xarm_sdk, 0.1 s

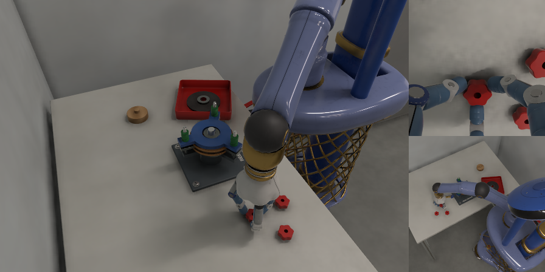R 435 411 20, 0 0 -100, -62 78 0, 30, tips 0 -22 147, 20 12 147, -20 12 146. Camera 673 758 647, -25 -68 -69, -94 35 -1
arm.set_servo_cartesian([434.9, 410.8, 19.6, 179.9, -0.2, -141.5])
arm.set_gripper_position(177)
arm.move_thumb(0.0, -22.0, 146.9)
arm.move_index(19.7, 11.6, 146.7)
arm.move_middle(-20.4, 11.7, 146.4)

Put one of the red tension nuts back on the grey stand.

arm.set_servo_cartesian([433.9, 411.1, 25.2, 179.9, -0.2, -141.6])
arm.set_gripper_position(77)
arm.move_thumb(0.0, -16.0, 142.9)
arm.move_index(10.7, 6.6, 141.7)
arm.move_middle(-11.4, 6.7, 141.4)
